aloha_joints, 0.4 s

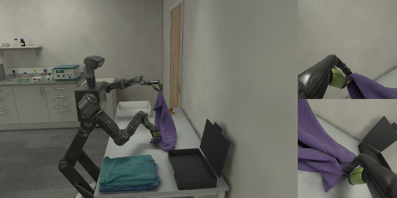R joints 43 15 -65 98 5 -96 79, 500 -41 63, 6 -2 -100, 95 -31 6, 0, tips 15 38 125, 22 51 126, 6 52 126, -13 47 122, -28 49 109. L joints 73 62 -58 120 32 -66 60, 570 257 380, 58 -1 -82, -82 0 -58, 0, tips 15 -35 124, 22 -49 125, 8 -49 126, -12 -47 122, -28 -49 109. Torso joints 467. Base. Camera 432 -1509 852, 1 95 -30, 100 -2 -2
[1.274, 1.086, -1.011, 2.102, 0.555, -1.147, 1.041, 0.00, 0.015, -0.035, 0.124, 0.022, -0.049, 0.125, 0.008, -0.049, 0.126, -0.012, -0.047, 0.122, -0.028, -0.049, 0.109, 0.756, 0.260, -1.139, 1.708, 0.092, -1.682, 1.379, 0.00, 0.015, 0.038, 0.125, 0.022, 0.051, 0.126, 0.006, 0.052, 0.126, -0.013, 0.047, 0.122, -0.028, 0.049, 0.109, 0.467, 0.000, 0.000, 0.000]

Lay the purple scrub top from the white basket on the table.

[1.275, 1.086, -1.010, 2.102, 0.557, -1.148, 1.039, 0.00, 0.020, -0.075, 0.103, 0.018, -0.026, 0.113, 0.005, -0.037, 0.119, -0.012, -0.047, 0.122, -0.028, -0.049, 0.109, 0.808, 0.350, -1.138, 1.885, 0.153, -1.684, 1.281, 0.00, 0.020, 0.080, 0.102, 0.018, 0.026, 0.113, 0.005, 0.040, 0.119, -0.013, 0.047, 0.122, -0.028, 0.049, 0.109, 0.466, 0.000, 0.000, 0.000]
